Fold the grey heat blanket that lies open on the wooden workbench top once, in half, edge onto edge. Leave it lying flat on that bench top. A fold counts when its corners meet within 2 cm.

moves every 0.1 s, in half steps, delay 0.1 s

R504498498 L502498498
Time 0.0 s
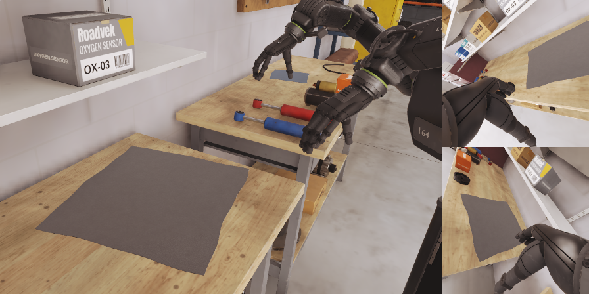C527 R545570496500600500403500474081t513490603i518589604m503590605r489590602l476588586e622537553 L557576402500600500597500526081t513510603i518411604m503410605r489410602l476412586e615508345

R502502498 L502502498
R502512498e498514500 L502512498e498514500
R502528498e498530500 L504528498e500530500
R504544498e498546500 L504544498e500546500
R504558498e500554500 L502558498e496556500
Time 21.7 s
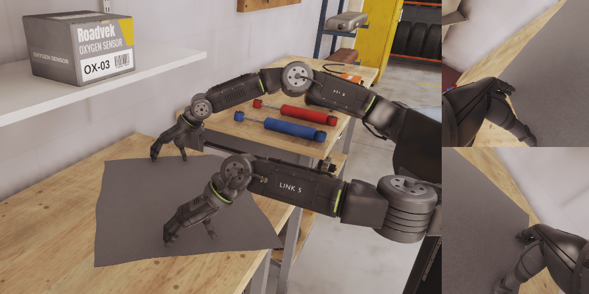C527 R469641499499600500400499491081t513490603i518589604m504589605r489590602l476588586e564574504 L492636401500600500600500507081t513511603i518411604m503411605r489410602l476412586e584592372

hold
hold
Rm499501500
hold
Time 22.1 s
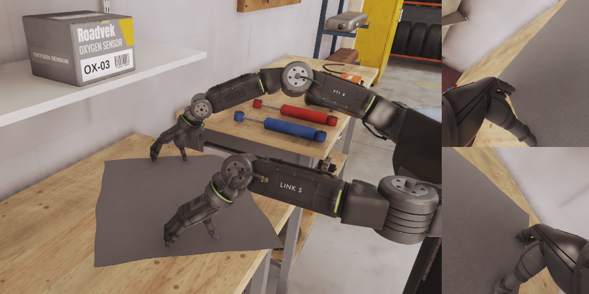C527 R469641499499600500400499491081t513490603i518589604m504589605r489590602l476588586e564574504 L492636401500600500600500507081t513511603i518411604m503411605r489410602l476412586e584592372

hold
hold
hold
hold
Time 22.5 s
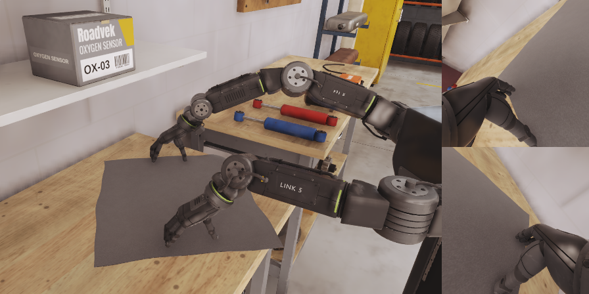C527 R469641499499600500400499491081t513490603i518589604m503590605r489590602l476588586e564574504 L492636401500600500600500507081t513511603i518411604m503411605r489410602l476412586e584592372

Rm500501501
hold
hold
hold
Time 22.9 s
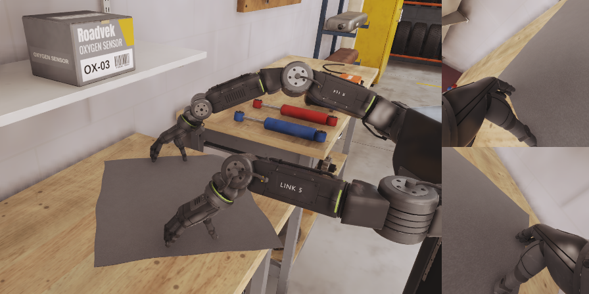C527 R469641499499600500400499491081t513490603i518589604m503590605r489590602l476588586e564574504 L492636401500600500600500507081t513511603i518411604m503411605r489410602l476412586e584592372

hold
hold
hold
hold
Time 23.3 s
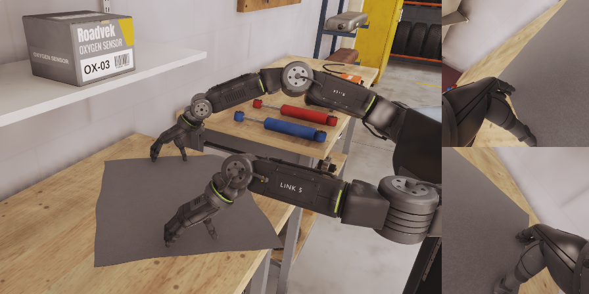C527 R469641499499600500400499491081t513490603i518589604m503590605r489590602l476588586e564574504 L492636401500600500600500507081t513511603i518411604m503411605r489410602l476412586e584592372

hold
hold
L502502500
L500516500502502500500
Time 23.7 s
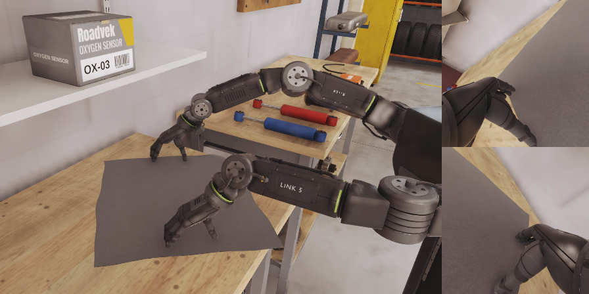C527 R469641499499600500400499491081t513490603i518589604m503590605r489590602l476588586e564574504 L492636401500600500600500507081t513511603i518411604m503411605r489410602l476412586e584592372

Rm499501500 L498526500
R504506498 L500526498
L500518498
L502512498
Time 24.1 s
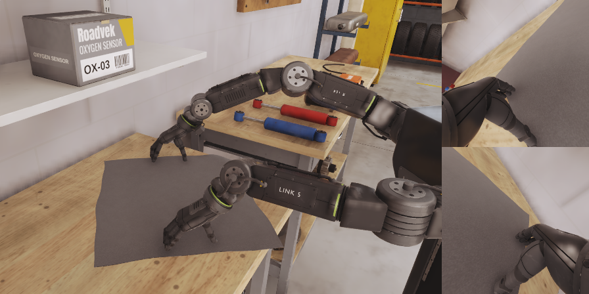C527 R469641499499600500400499491081t513490603i518589604m503590605r489590602l476588586e564574504 L492639402500600501600500506081t513511603i518411604m503411605r489410602l476412586e584594372

L502510498
L502510498
L502508498
Rt500499500
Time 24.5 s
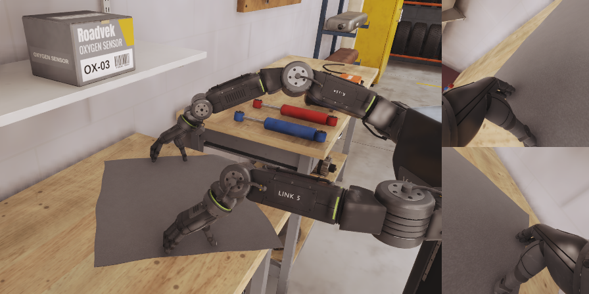C527 R469641499499600500400499491081t513490603i518589604m503590605r489590602l476588586e564574504 L491641402500600501600500506081t513511603i518411604m503411605r489410602l476412586e584595372

Lm500499500
hold
Rm500499500
hold
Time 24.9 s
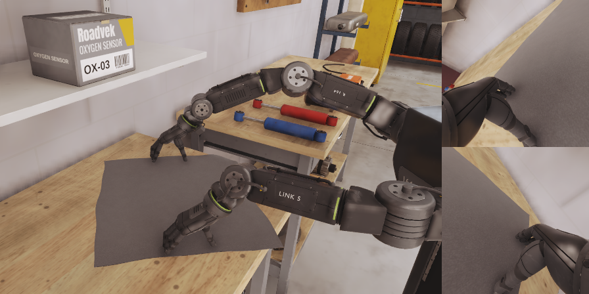C527 R470641499499600500400499491081t513489603i518589604m503590605r489590602l476588586e564574504 L491641402499600501600501506081t513511603i518411604m503411605r489410602l476412586e584595372

Rt500502500 Lt499497501m500501500r500501500
Rt500509502i500495501m500494501r500495500l500497502 L504506498t499493501i500505501m500506500r500505500l500503502
Rt500509501
Rt500509501i500494501m500493501r500495500l500497502 Li500506501m500507501r500505500l500503502
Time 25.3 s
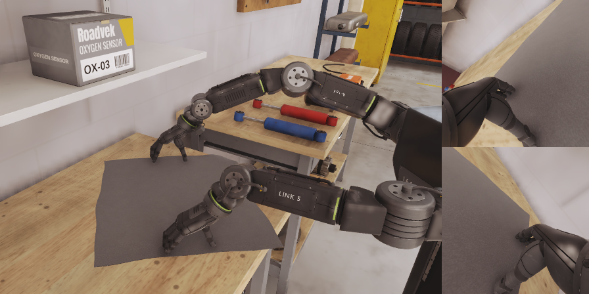C527 R470641499499600500400499491081t513492604i518586605m503590605r490587602l476586587e564574504 L491641402499600501600501506081t512509603i518413605m503412604r490413602l476414587e584595372

Ri500494500r500495500l500496502 Li500507500m500507501r500505500l500504502
Rt500507501m500494501r500495500 Lm500507501r500505500
Rt500507501i500495500m500494501r500495500l500497502 Lt500500501i500506500m500507501r500505500l500503502
Rt500507500i500495500r500495500 Lt500502500i500507501r500505500
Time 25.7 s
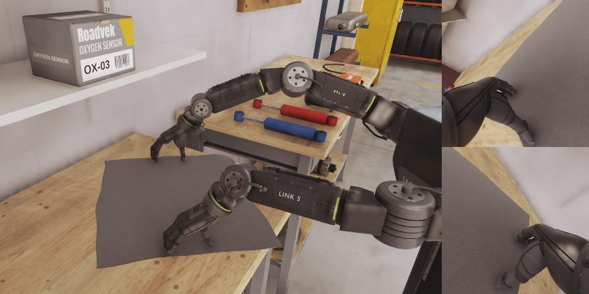C527 R470641499499600500400499491073t512498604i518579605m503587605r490581602l476582589e564574504 L491641402499600501600500506076t512507604i518420605m503417605r490420602l476418589e584595372

Ri500495500m500494500r500495500l501496501 L502506498i500507501m500506501r500505500l501504501
Rt500506500i500495500r500495500l500495502 Lr500505500l500505502
Rt500507500i500495500m500494500r500495500l500494501 Li500504500m500506500r500505500l500506501
Ri500494500m500494500r500495500l500495500 Lr500505500l500505500
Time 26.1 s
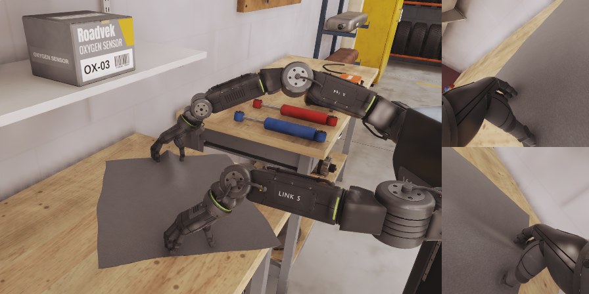C527 R469641499499600500400499491065t513502604i518575605m503584604r490575602l477576591e564574504 L491641402499600501600501506074t512509604i518425606m503419605r490425602l477424591e584595372

Rt500507500m500493500r500495500l500496500 Li500504500m500506500r500505500l500504500
Rt500507501i500494501m500494501r500495500l500495500 Li500505500m500506501r500505500l500505500
Ri500494500m500494501r500495500l500495500 Lr500505500l500505500
Rt500506500m500494501r500495500l500496500 Li500505500m500505500r500505500l500504500
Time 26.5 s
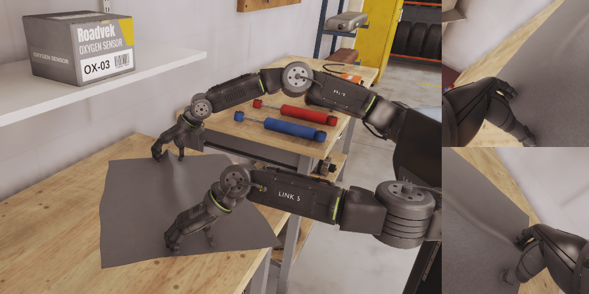C527 R470641499500600500400500491056t513506604i518571605m503579605r490569602l477569592e564574504 L491641402499600501600501506071t512509604i518426605m503423605r490432602l477431592e584595372

Rt500504500i500495500r500495500l500495500 Li500505500m500505500r500505500l500505500
Rt500504500i500495500m500495500r500495500l500495500 Li500505500m500505500r500505500l500505500
Rt500505500i500495500r500495500l500495500 Lm500505500r500505500l500505500
R502506498i500495500m500495500r500495500l500495500 Li500505500m500505500r500505500l500505500
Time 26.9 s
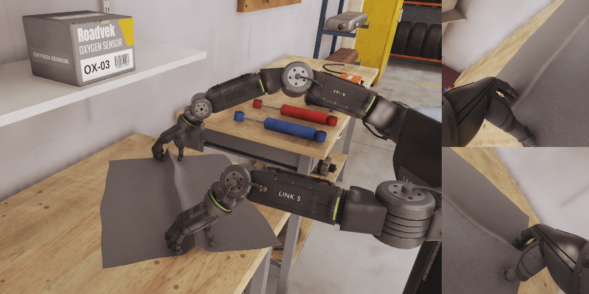C527 R470641499500600500400499491049t513508605i517564605m503575605r490562602l477563592e564574504 L491641402499600501600501506068t512509604i518430605m503427605r490438602l477437592e584595372

Ri500495500m500495500r500495500l500495500 Li500505500m500505500r500505500l500505500
Rt500505500i500495500m500495500r500495500l500495500 Li500505500r500505500l500505500
Rt500505500i500494500m500495500r500495500l500495500 Li500505500m500505500r500505500l500505500
Rt499506500i500494500m500495500r500495500l500495500 Li500505500r500505500l500505500
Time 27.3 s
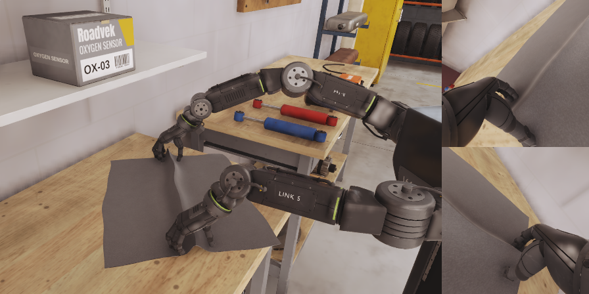C527 R469641499500600500400500491041t513511605i517560605m503570605r490556602l477557592e564574504 L491641402499600501600501506065t512509604i517432605m503430605r490444602l477443592e584595372

R504506500i500494500m500495500r500495500l500495500 Li500505500m500504500r500505500l500505500
Rt499506500i500494500m500495500r500495500l500495500 Li500505500m500504500r500505500l500505500
R504504500t500506500i500493500m500495500r500495500l500495500 Li500505500m500504500r500505500l500505500
Rt500507499i500493499m500495500r500495500l500495500 Li500505500m500504500r500505500l500505500
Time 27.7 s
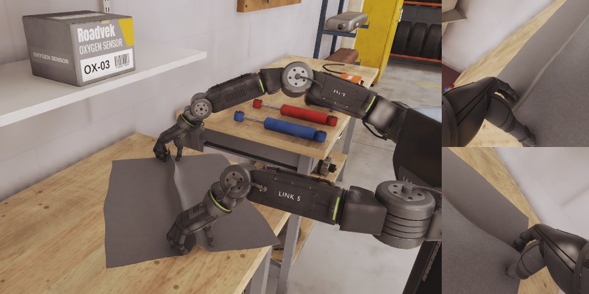C527 R469641499499600500400499491030t513516605i517554606m503563605r490549602l477549592e564574504 L491641402499600501600501506061t513509604i517436605m504434605r490451602l477451592e584595372

R504506498t499507499i500492499m500495500r500494500l500495500 L506504499i500505500m500504500r500505500l500505500
Rt499506500i500493499m500495500r500494500l500494500 L506506499i500505500m500504500r500505500l500506500
Rt499505500i500494500m500495500r500494500l500494500 Li500505500m500504500r500505500l500506500
Rt500505500i500494500m500495500r500495499 Li500505500m500504500r500505500
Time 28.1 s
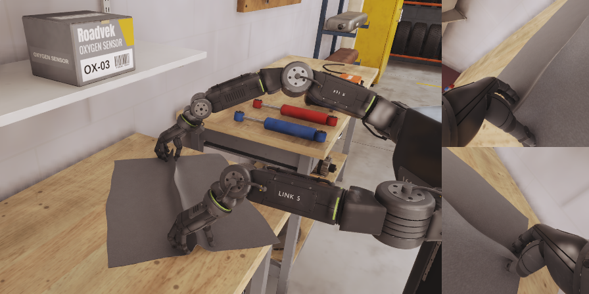C527 R469641499500600500400500491017t513522604i518547606m503558605r490543603l476544592e564574504 L491641402499600501600501506058t512509604i517439605m504437605r490457602l476456592e584595372

Rt500506500i500494499m500495500 L504506498i500506500m500505500
Rt500506500i500493498m500495500 Li500506500m500505500
Rt500507500m500495500r500499500 Li500506500m500505500
Rt500503499m500495500 Li500506500m500505500
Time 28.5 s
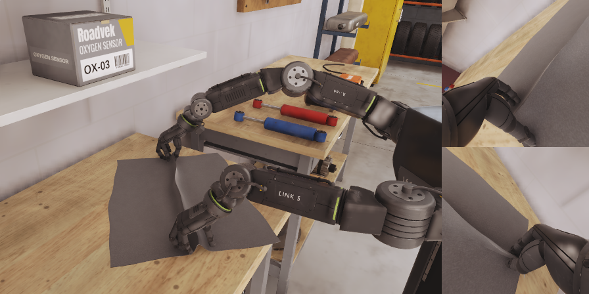C527 R470641498500600500400500491007t512526605i518541605m503551605r489539602l476540592e564574504 L491641402499600501600501506052t512509604i517445606m504443605r490462602l476461592e584595372

R502506500m500495500 Li500507500m500505500
Rm500495500 Li500507500m500505500
Rm500494499 Li500507499m500505500
Rm500494500 L506506499i500502499m500505500
